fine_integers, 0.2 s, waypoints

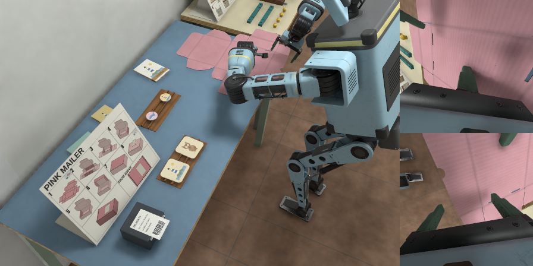R 395 -156 841, 30 4 -95, 94 14 31, 110. L 505 -33 816, 9 -58 -81, -11 81 -58, 0. Base. Camera -161 1326 2041, 38 -52 -77, -81 -59 0
39482,-15644,84062,19089,22041,3467,11000,50524,-3265,81575,-2041,29354,-9419,0,0,0,0

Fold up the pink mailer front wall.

39938,-15798,83654,18902,22017,3688,11000,50456,-3342,80513,-2069,29478,-9283,0,11,-2,-1
